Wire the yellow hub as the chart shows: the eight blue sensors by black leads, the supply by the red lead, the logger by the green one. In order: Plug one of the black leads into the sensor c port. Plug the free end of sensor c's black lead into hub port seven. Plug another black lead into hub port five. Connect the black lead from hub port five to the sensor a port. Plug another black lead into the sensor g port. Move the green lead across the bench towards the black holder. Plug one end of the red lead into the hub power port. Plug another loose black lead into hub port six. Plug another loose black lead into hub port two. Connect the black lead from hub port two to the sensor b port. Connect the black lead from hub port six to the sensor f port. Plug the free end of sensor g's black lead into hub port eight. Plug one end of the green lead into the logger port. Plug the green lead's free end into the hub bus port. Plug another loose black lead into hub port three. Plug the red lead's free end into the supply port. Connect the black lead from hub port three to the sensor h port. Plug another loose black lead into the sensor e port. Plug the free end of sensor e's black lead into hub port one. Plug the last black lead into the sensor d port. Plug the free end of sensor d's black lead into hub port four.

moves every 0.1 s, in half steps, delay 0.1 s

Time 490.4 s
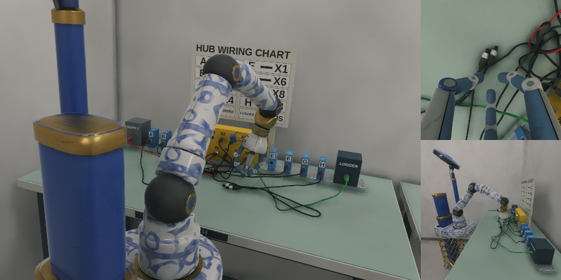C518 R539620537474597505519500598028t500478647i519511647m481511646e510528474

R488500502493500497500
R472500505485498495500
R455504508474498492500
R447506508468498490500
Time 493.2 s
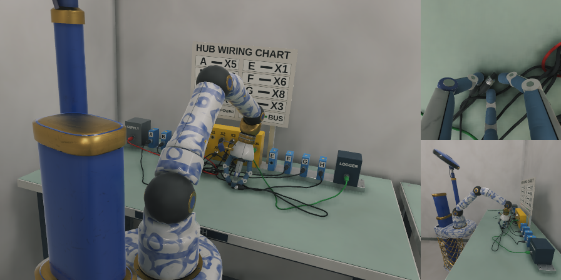C518 R531631539479597489512514598029t500478646i519512647m480512647e506537485

R500506488524500508500m496502501
R500508488517500505500m497501501
R501508492509500503500t500499501m498500501
Rm498499501
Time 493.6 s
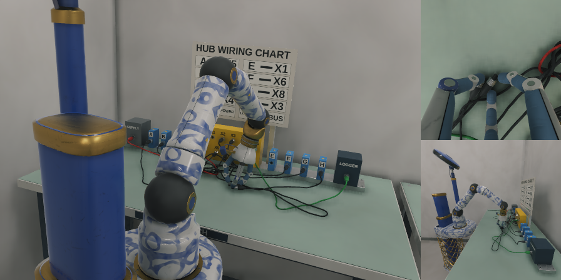C518 R531631537475597502511500599030t500479646i519511646m479514647e508530477

Rm499498501
Rt500498501m499498500
Rt500497502m499497500
hold
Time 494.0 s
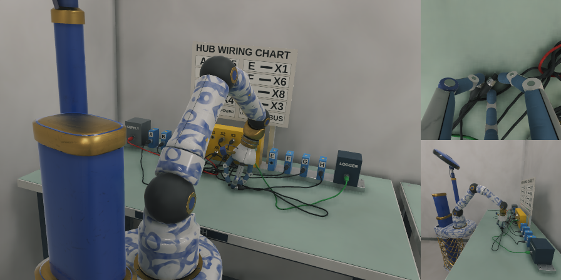C518 R531631537475597503511500599029t500480646i519511646m480513647e509530477

Rm499497500
Rt500497502
Rm500497500
Rt500496502
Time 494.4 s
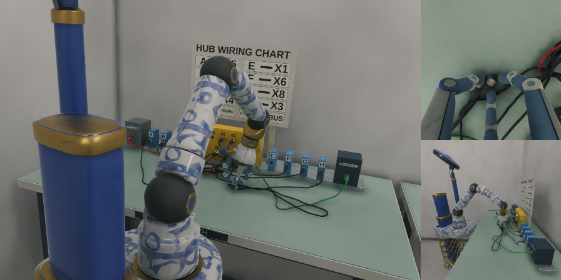C518 R531631537475597502511500599029t500479646i519511646m480512647e509530477

Rm500496499
hold
Rm500496499
Rm500497499
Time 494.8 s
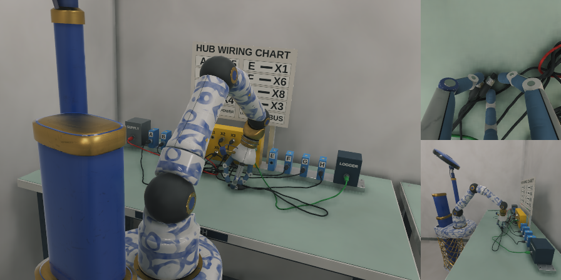C518 R531631537475597502511500599029t500478647i519511646m480511647e509530477

Rt500497501
Rm501497499
hold
Rt500500501
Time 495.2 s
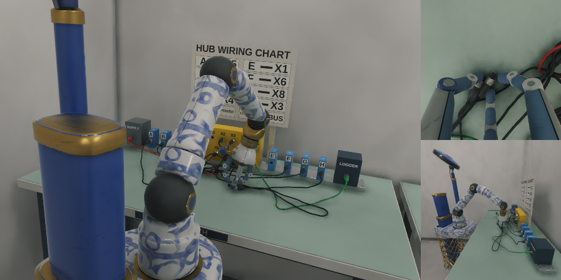C518 R531631537475597502511501599030t500476647i519511646m481510646e509530477

Rt500501500m500498500
Rm500499500
hold
Rt500502500
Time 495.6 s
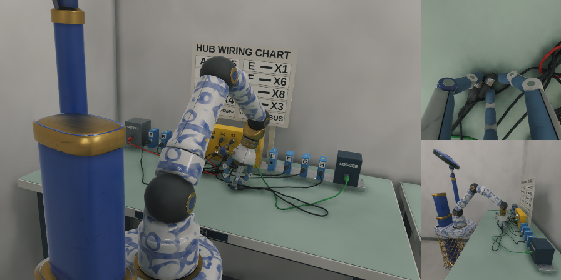C518 R531631536475597502511501599030t500476647i519511646m481510646e509530477

hold
Rt500503499m500499500
hold
hold
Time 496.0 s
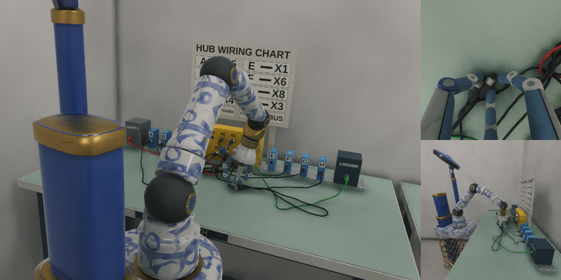C518 R531631536475597502511501599029t500477647i519511646m481511647e509530477

Rt500502500
Rt500502500
hold
hold
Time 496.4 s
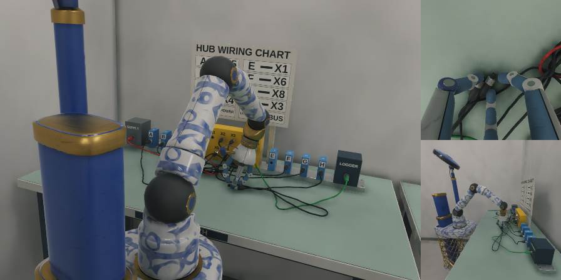C518 R531631536475597502511501599029t500478646i519511646m481511647e509530477

Rt500502500
hold
hold
R503502506487500498500t500502500
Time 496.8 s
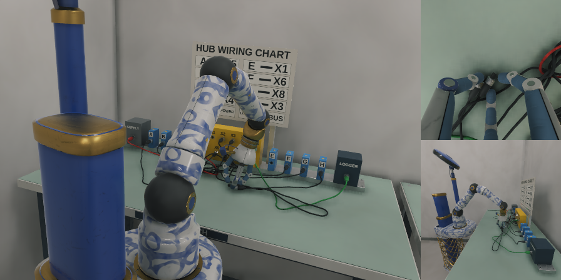C518 R531631536475597502511501599029t500478647i519511646m481512647e509530477

R502500510473500497500m500497500
R502500512464500494500
R504500509464502490500
R506502509463504486500
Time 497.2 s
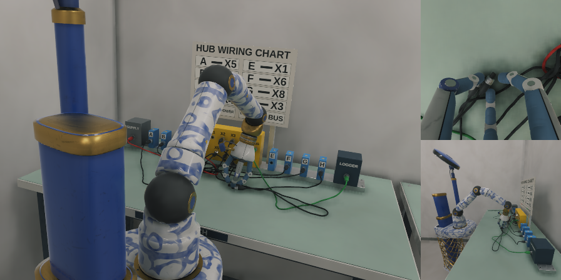C518 R531631538477596484511519597027t500479647i519511646m481510647e508536483

R508502513465504486500
R513504516467504488500t500499500m499500500
R517504515470504489500m499501500
R519502513481502493500
